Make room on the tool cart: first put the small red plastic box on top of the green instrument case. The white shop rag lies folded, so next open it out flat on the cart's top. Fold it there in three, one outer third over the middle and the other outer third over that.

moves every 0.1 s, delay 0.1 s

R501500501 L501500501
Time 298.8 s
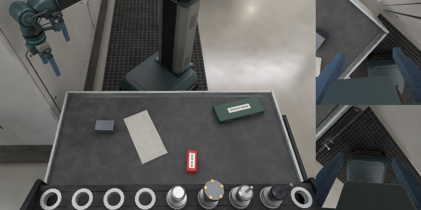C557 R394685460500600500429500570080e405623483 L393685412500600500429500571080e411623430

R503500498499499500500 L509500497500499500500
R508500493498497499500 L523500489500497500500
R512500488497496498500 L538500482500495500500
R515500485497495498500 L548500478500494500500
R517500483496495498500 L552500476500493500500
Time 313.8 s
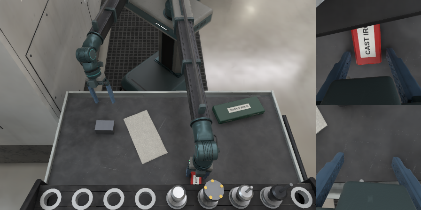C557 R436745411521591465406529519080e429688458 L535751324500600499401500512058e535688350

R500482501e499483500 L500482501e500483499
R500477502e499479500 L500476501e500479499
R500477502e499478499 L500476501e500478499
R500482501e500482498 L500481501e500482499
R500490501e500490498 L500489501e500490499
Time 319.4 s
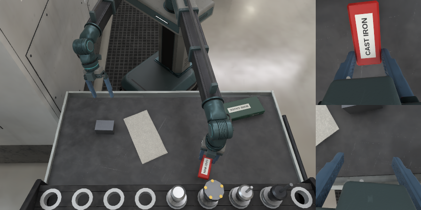C557 R436734411521591465406529519080e429677458 L549739341499600498407500538042e547677367

L531499541500517499500
L531499541500517500500
L531499540500517500500
L531499540500517500500
L531499541500517499500
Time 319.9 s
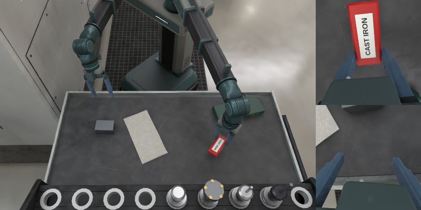C557 R436734411521591465406529519080e429677458 L567739362499600499425500566042e562677388

L531499541500517499500
L531499540500517500500
L531499540500517500500
L531499540500517499500
L531499540500517499500
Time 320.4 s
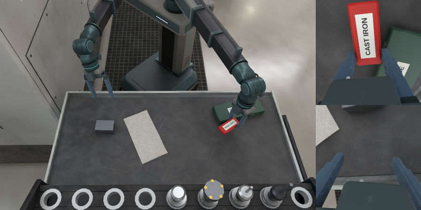C557 R436734411521591465406529519080e429677458 L585739384499600499450501587042e577677409

L531499541501517500500
L530499539501516500500
L525499532500513500500
L517499523500510500500
L508499512
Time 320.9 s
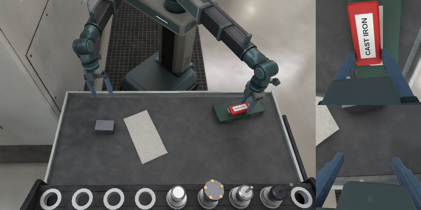C557 R436734411521591465406529519080e429677458 L600739402499600499475500597042e589677425

hold
L500499501
hold
L500500501
R500504501e499504499 L499504501499501500500e500504500
R499510501e499510499 L499509501e500510500
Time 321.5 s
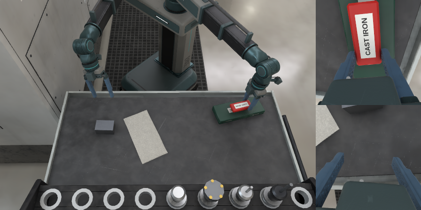C557 R436734411521591465406529519080e429677458 L601740403499600499477501597042e590677426

R499513501e499513499 L500512501500500500500e500513499
R500509501e499509499 L500508500e501509499
hold
hold
hold
hold
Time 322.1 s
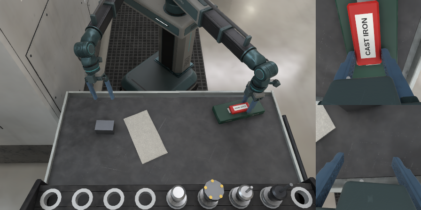C557 R436738411521591465406529519080e429681458 L601743402499600499477500597042e590681425

L500500501500500500514
hold
hold
hold
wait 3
R499498501 L500498501
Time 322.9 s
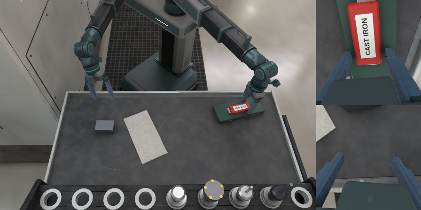C557 R436738411520591465406528519080e429681458 L601743402499600499477500597056e590681425

R499492501e499491499 L500491501e500491501
R500484501e499484499 L500484501e500484501
R500481501e500481499 L499481502e500481501
R500485501e500485499 L499485501e500485501
Re500493499 L500493501e500493500
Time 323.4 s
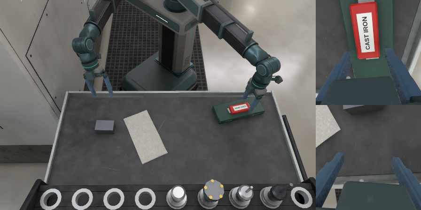C557 R436731411521591465406529519080e429674458 L601736403499600499477500597056e589674425

L500499501
hold
hold
hold
L483499496498493499503
L466499491497485499505
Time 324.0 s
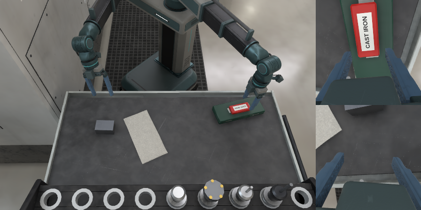C557 R436730411520591465406528519080e429673458 L600736402499600499475501597056e587673426

L453499488496480499500
L446499485495477499507
L442498484494476500500
L441498484494476501503
L442498484494476501500
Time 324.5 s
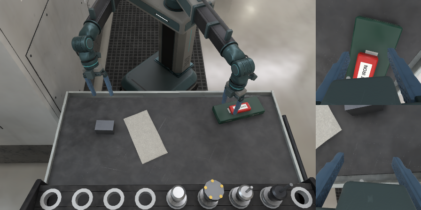C557 R436731411520591465406528519080e429673458 L571736395503600491439509578066e559673425

L442498484494476501503
L441498484494476502500
L441497484493476503500
L443497485493476503500
L443497485493476503505
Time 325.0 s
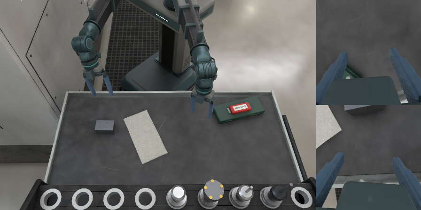C557 R436731411520591465406528519080e429673458 L539735386507598481410514542069e530673423

L442497484493476504500
L442496484493476504500
L442496484493476504500
L442496484492477505505
L442496484492477506500
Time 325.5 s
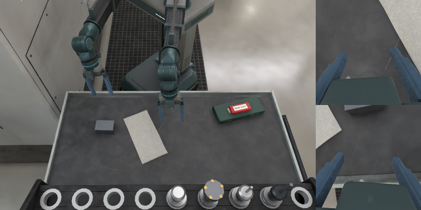C557 R436731411520591465406528519080e429673458 L506733377512595473401511496078e501673419

L445496486492478506500
L454496488493482505500
L468497492495487504500
L484498496
L496499500499498501500
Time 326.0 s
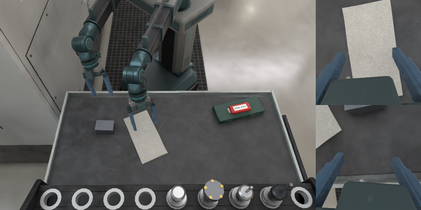C557 R436731411521591465406529519080e429673458 L482732371514593466407500463079e481673416

hold
hold
L500500501
R500504501e499504499 L500504501e500504499
R500513501e499513499 L501512501e501513499
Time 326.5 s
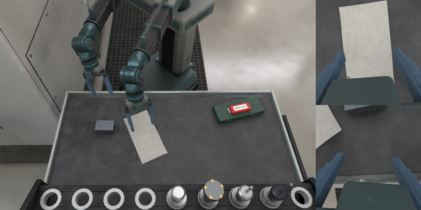C557 R436731411521591465406529519080e429674458 L481732371514593465407500462079e481674417

R500521501e500519498 L501521501e501519499
R500526501e501522497 L500526501e501522497
R501527501e501522497 L500527501e501522497
R501526501e501521498 L500526501e501521498
R500522502e499521500 L500522501e500521501
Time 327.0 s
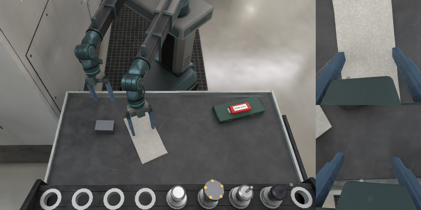C557 R436744411520592466406528520080e429686458 L481744371513593467407500462079e482686416

R500515502e498516502 L500515501e499516503
hold
R500499501 L500499502
hold
hold
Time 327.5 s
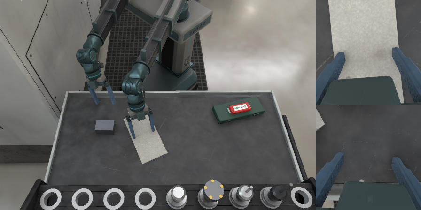C557 R436747411521591465406529519080e429690458 L481748371514593465407500462079e481690417

hold
L500502501503500501500
L500504501506500503500
L500505500506500503500
R500500501 L500504501506500502500
L500503501505500502500
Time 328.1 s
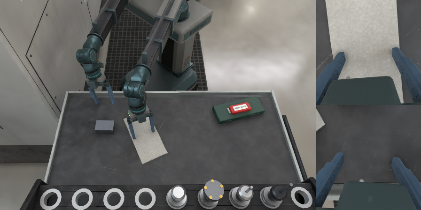C557 R436747411521591465406529519080e429690458 L481750371511596474407500462079e483690411

L500502501503500502500
hold
hold
L500501501502500501500
L500502501503500501500
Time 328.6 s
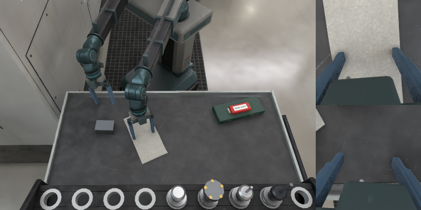C557 R436747411521591465406529519080e429690458 L481751371509597478407500462079e484690409

L500501501502500501500
hold
hold
L508500503
L516500505500501501500
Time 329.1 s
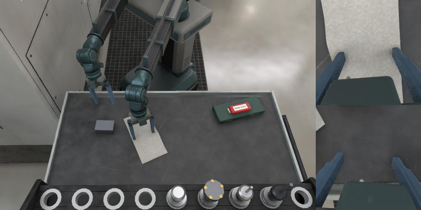C557 R436747412521591465406529519080e429690458 L482751371509598480407500463078e485690408

L522500507
L525500507500501501500
L527500508500501501500
L527500508500501501500
L527500508500501501500
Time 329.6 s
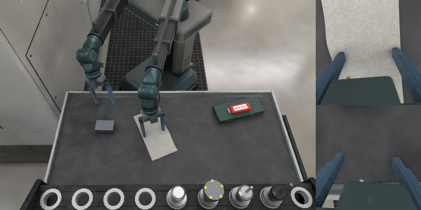C557 R436747412521591465406529519080e429690458 L495751375508598481406501465078e496690411

L527500507500501501500
L527500507500501501500
L527500507499502501500
L523500506
L516500505
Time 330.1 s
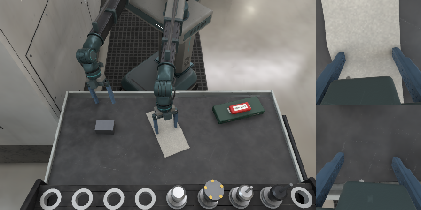C557 R436747412521591465406529519080e429690458 L509751378507598480406500467078e508690415

L509500503
L503500501500500501500
hold
hold
R501500500500499500500 L501500500498500500500
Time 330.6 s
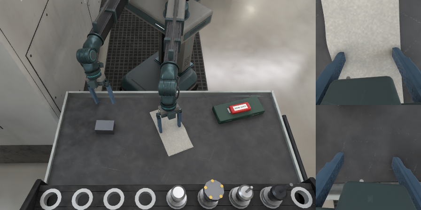C557 R436747412521591465406529519080e429690458 L511751379507598481406501467078e510690416

R505499500498498500500 L501496500492501498500
R512496500495496499493 L501490500485503496500
R523492500492492499500 L501482500479505494500
R532490499489489500485 L503476500476507493500
R542490498488486502500 L505475498477510498500
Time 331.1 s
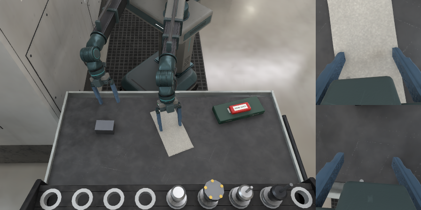C557 R446744411526587457405530505072e435690462 L512745378513587452403500474079e508690433

R549491497488484505485 L508478495481512503500
R553494496490483508500 L513487492489514507500
R553498497492482510491 L515495490496515508488
R553500497493481511500 L518499487499515506500
R553500497493480511492 L520500486500514502471
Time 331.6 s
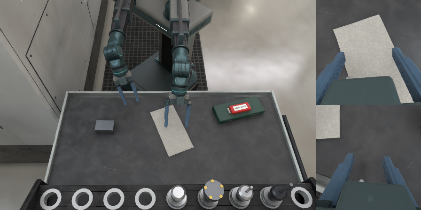C557 R474742408527583452406513468048e458690464 L519738373488577438401486501078e526690437

R553499497493479511500 L523500485499513497500
R552500497493477512500 L526500482498513493464
R552502497495473509500 L529500480498514491500
R550505497500469507500 L530500479497516492478
R542512497507467509500 L528499481497516494500
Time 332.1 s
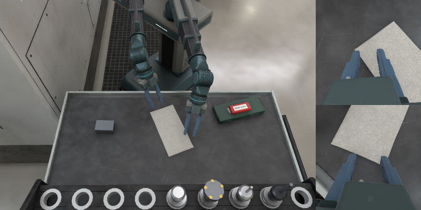C557 R503743405534585459432492427040e479690456 L534738362480577440404497528014e543690424

R533517498512469512500 L524499484497515495500
R521515499513481511500 L516499489498510498500
R511510501511493509500 L509499494500504501500
R503505502506499505500
hold
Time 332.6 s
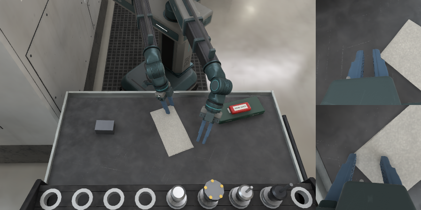C557 R514750404527595487458500409040e492690437 L542738355473577442410500543014e554690417

L499499501
hold
hold
R500500501500500500500
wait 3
R501501499501498502500
R503503498502497505500
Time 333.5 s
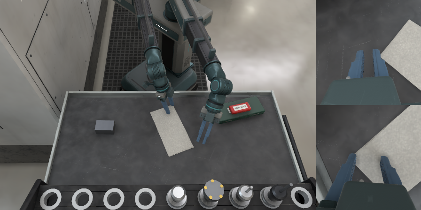C557 R514750404526596488459500409040e493690437 L541738356473577442409500542014e553690417

R502504499502498506500
R501503501502499505500
R500502501502500504500
hold
R500502501501500501500
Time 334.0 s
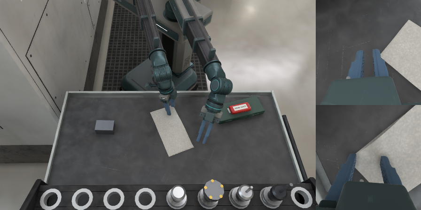C557 R515751404518598492460500408040e498690433 L541738356473577442409500542014e553690417

hold
hold
R500501501500500499490
R500501501500499498490
R499501500500500498490 L499501500
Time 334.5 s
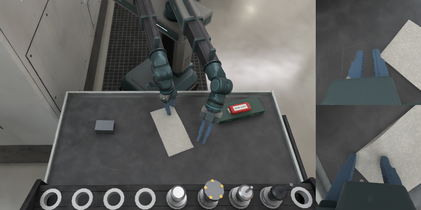C557 R515751404519598492461499408040e498690434 L542738356473577442409500542014e553690417

R499501499 L499501500
R499501499500500500490
R499501498501500500490
R499501498501500500490
R499501497500500500490
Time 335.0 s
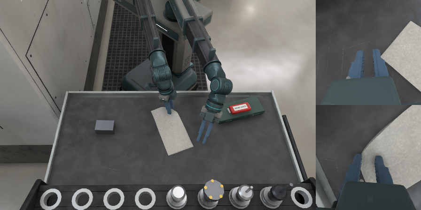C557 R515751403519598491461500408013e497690433 L541738356473577442409500542014e553690417

R499501498500500500493
R499501498500500500494
R498501497
hold
R498501497
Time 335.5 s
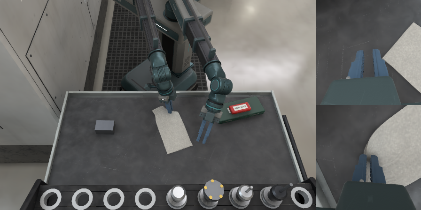C557 R514751402519598492461500408006e497690432 L541738356473577442409500542014e553690417

R499501497500500500490
hold
hold
hold
hold
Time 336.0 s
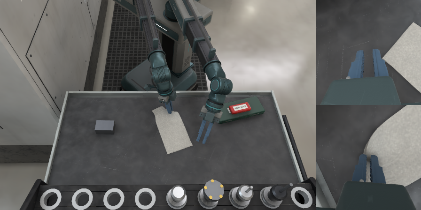C557 R514751402519598492461500408003e497690431 L541738356473577442409500542014e553690417

hold
R499501499
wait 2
R495497492498501493500
R491492484497503485500
R487488477498504482500
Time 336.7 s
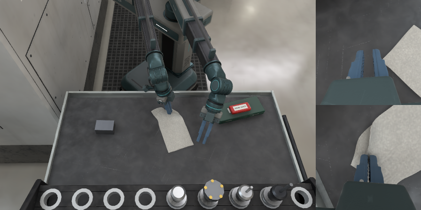C557 R512750398529595489459502409002e489690430 L541738355473577442409500542014e553690417

R484485473499504483500
R481485471501507484500
R481485474502509485500
R488490485501506491500
R496496496
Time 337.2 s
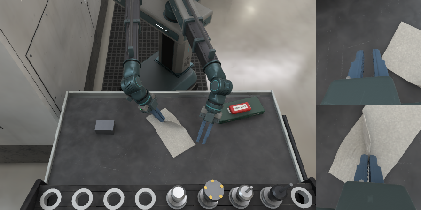C557 R503743384552584485451515414002e469690420 L541738355473577442409500542014e553690417

hold
hold
hold
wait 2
R491491490500507493500
R481483480500516486500
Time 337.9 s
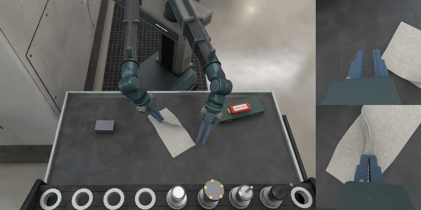C557 R502741383555582482448517416002e467690419 L541738355473577442409500542014e553690417

R475479479498523485500
R476478483496529486500
R474478489495535487500
R473481495496538489500
R471486503498539491500
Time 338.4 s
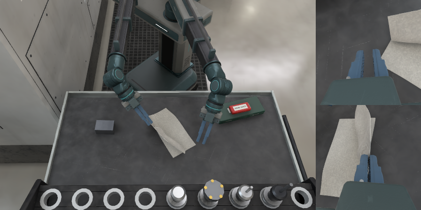C557 R488731374553565445416530455002e455690434 L541738355473577442409500542014e553690417

R470492509501539492500
R471503514506536493500
R474511516511530494500
R484510511508517496500
R495504504503506499500
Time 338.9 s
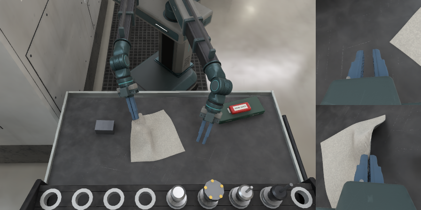C557 R474732381523567429410542510002e459690450 L541738355473577442409500542014e553690417

hold
hold
hold
L498500501500500499500
L487503501501499496500
L474506501503499493500
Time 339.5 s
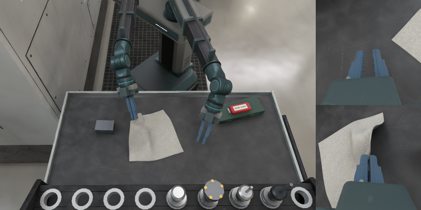C557 R474732381522567430410542511002e460690450 L540739355474577442409501542014e550690417

L463512501507499491500
L460516500510498488500
L469514500510496481500
L482509501508494476500
L490506502510494475500
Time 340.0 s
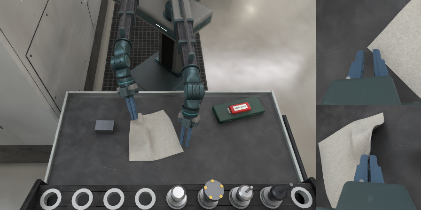C557 R474732380523567430410542511002e460690450 L523745356499588453410520539014e521690410

L494504501515494476500
L496504500520495480500
L497503501523495486500
L497503501526495493500
L496503501528495500500
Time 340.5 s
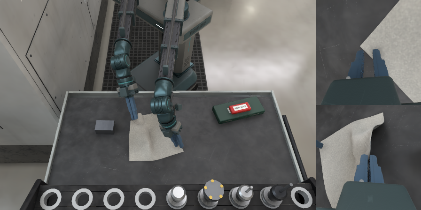C557 R474732380523567430410542511002e460690450 L520748356536592486418539542014e501690386

L496504501526495508500
L497503502522496515500
L499502502515497516500
L498502502507498514500
L499501502502498509500
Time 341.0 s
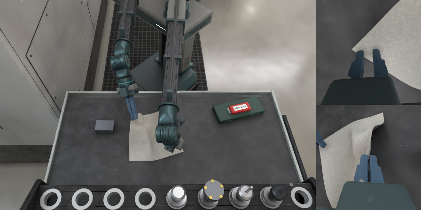C557 R474732380523567430410542511002e460690450 L518750356518595525411505546014e511690365

L500500502500499503500
L500499501
hold
hold
L500501500497500501500
L500502500495500502500
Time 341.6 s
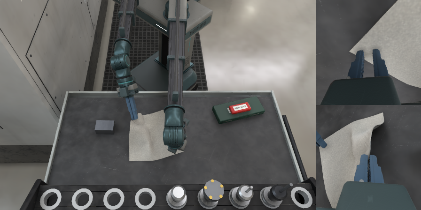C557 R474732380523567430410542511002e460690450 L518750356513596526411500545014e512690365

L501502501494500503500
L501502501494500503500
L500502501494500503500
L500502500495500502500
L500502500497500501500
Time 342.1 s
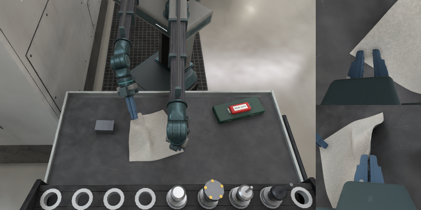C557 R474732381523567430410542511002e460690450 L518751356508598516410500545014e515690371

hold
R500502500
hold
L501502501
R498503502502501499500 L505501504502499498500
R497505505503501499500 L511500507504498498500
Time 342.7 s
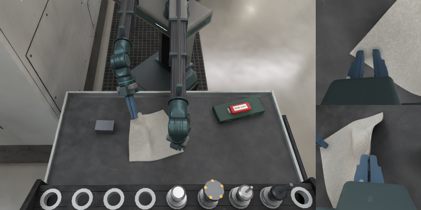C557 R474732381523568430410543512002e460690450 L519751356507599515410500544014e516690372

R495508507505501499500 L516500510504496498500
R494510507507502499500 L520500511502495498500
R494513507509503500500 L521500512501496499500
R495516506511503501500 L521500513500496499500
R496519504514502502500 L520500512500496499500
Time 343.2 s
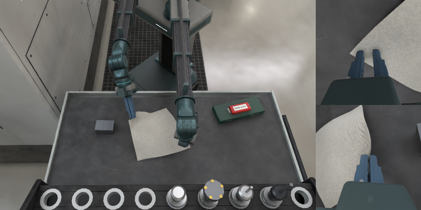C557 R471738385521577440411541521002e458690448 L528751361507598518407500537014e524690375

R497521503516502504500 L519500511500496499500
R499522501518502506500 L516500509500496499500
R500521501519501506500 L514500508500497499500
R500516500516501506500 L510500506
R500510500512501505500 L507500504501499499500
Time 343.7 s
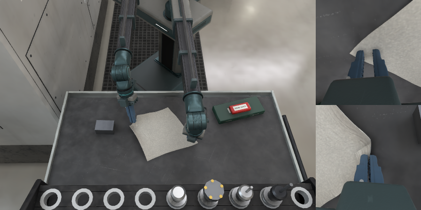C557 R471748385513593467409524534002e463690432 L535751365506598518405500532014e531690379

R500505501
R499502501502500501500
hold
hold
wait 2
R498499501497500499512
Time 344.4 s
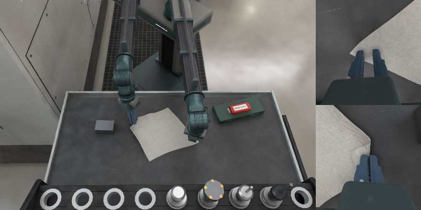C557 R471750385511595472409520535002e464690428 L535751366506598519405500532014e531690379

R495497502495500499526
R492497503495500499500
R491497503495501498540
R489496504495501498500
R490496504495500499500
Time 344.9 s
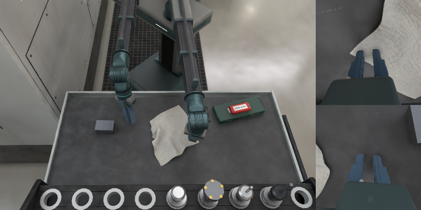C557 R467748387513592464410526534029e459690434 L536751366506598519405500532014e531690379

R491494504492500499500
R492490503489501500500
R489487505486501499500
R487484505486500498500
R488486504488500497500
